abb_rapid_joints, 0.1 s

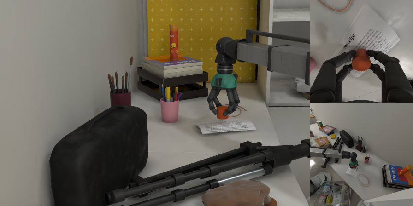R joints 54 147 148 4 -92 156, 509 -616 62, 4 6 -100, -86 51 0, 22, tips 19 -19 145, 18 19 145, -18 19 145, -18 -19 146. Torso joints 727. Camera 540 1089 592, 13 -95 -28, -99 -12 -3
MoveAbsJ [54.4,146.6,148.2,3.6,-91.6,156.0], vmax, fine, tool0;
g_MoveTo 22.1;
Set_thumb [19.3,-18.9,145.3];
Set_index [18.4,19.3,145.3];
Set_middle [-18.4,18.9,145.5];
Set_ring [-18.4,-19.3,145.5];
Set_torso [727.3];

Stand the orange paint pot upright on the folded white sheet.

g_MoveTo 7.3;
Set_thumb [18.8,-4.0,139.1];
Set_index [19.4,-2.7,136.3];
Set_middle [-17.4,-4.1,135.5];
Set_ring [-17.4,4.7,135.5];
Set_torso [699.7];
